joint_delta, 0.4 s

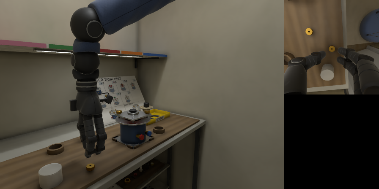R joints 108 7 -127 87 -55 20 1, 818 54 93, 0 1 -100, -98 18 0, 32, tips 0 -28 177, 15 27 178, -15 27 178. Torso joints 723. Base. Camera 369 310 344, 66 -73 -17, -74 -67 1

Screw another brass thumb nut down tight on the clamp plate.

R479497491494517481413499t500500500i500500500m500501500 B500500500
